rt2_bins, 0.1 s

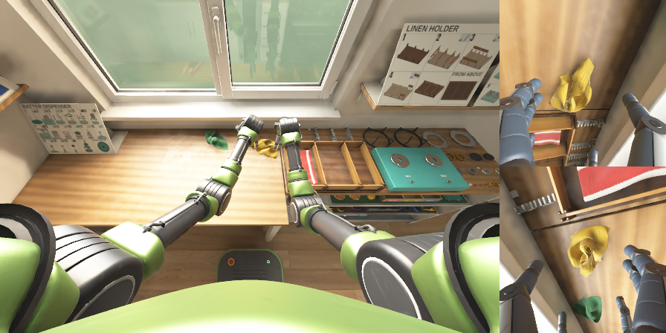R 735 -159 928, 24 7 -97, -96 14 -23, 120, tips 0 -69 146, 12 68 147, -12 68 147. L 751 -23 927, 24 -8 -97, 97 11 23, 120, tips 0 69 146, 12 -68 147, -12 -68 147. Base. Head 0 58. Camera 104 -1 1640, 53 0 -85, 0 -100 0

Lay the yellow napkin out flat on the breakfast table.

0 127 127 127 128 128 128 14 128 128 128 128 128 128 128 128 128 129 127 123 128 130 128 35 128 122 128 128 134 128 128 134 128 128 128 128 128 128
